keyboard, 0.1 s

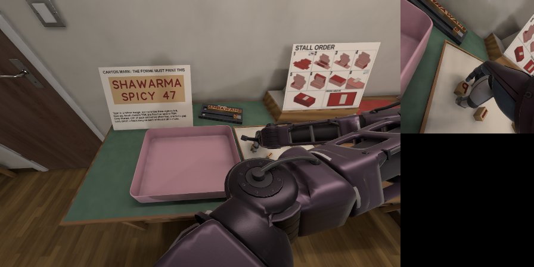R 246 493 356, 0 100 0, 38 0 93, 27, tips 13 12 104, 12 66 106, 6 36 62, -8 34 56, -18 33 50. Base. Head -49 49. Camera 524, 0 75 66, 100 0 0

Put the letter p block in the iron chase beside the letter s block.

> x2 thumb 0 2 0 index 0 -3 0
